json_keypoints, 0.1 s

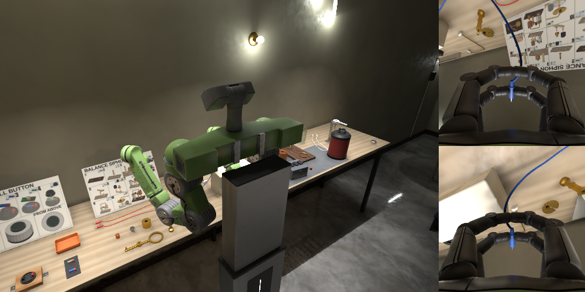R 535 -192 215, 26 -3 -96, 34 94 6, 0, tips 18 -6 129, 18 3 129, -18 10 129, -18 -10 129. L 542 225 346, 66 -34 -67, 45 89 -1, 0, tips 19 6 129, 18 -3 130, -18 -10 129, -18 10 129. Base. Camera -718 546 1085, 75 -48 -45, -54 -84 -1
{"right": {"points": [503.6, -187.9, 330.7, 532.0, -201.2, 214.4, 538.8, -182.4, 215.6], "thumb": [18.4, -6.4, 129.0], "index": [18.4, 3.5, 129.3], "middle": [-18.4, 10.1, 128.9], "ring": [-18.4, -10.0, 128.8]}, "left": {"points": [463.0, 265.0, 426.7, 546.9, 233.6, 346.2, 538.0, 215.7, 346.4], "thumb": [18.9, 6.4, 129.5], "index": [18.4, -3.5, 129.6], "middle": [-18.4, -10.0, 129.1], "ring": [-18.4, 9.7, 128.8]}, "base": [0.0, 0.0, 0.000]}

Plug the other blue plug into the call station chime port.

{"right": {"points": [487.7, -218.3, 377.5, 523.1, -233.6, 263.4, 527.7, -214.1, 264.0], "thumb": [18.4, 4.7, 121.0], "index": [18.4, -15.0, 115.2], "middle": [-18.4, -7.4, 117.5], "ring": [-18.4, 7.5, 117.4]}, "left": {"points": [448.9, 288.7, 399.0, 522.6, 279.2, 304.2, 517.3, 259.3, 304.4], "thumb": [18.7, -5.8, 121.0], "index": [18.4, 15.3, 115.7], "middle": [-18.4, 7.4, 117.4], "ring": [-18.4, -8.2, 117.2]}, "base": [-0.2, 0.1, 0.000]}
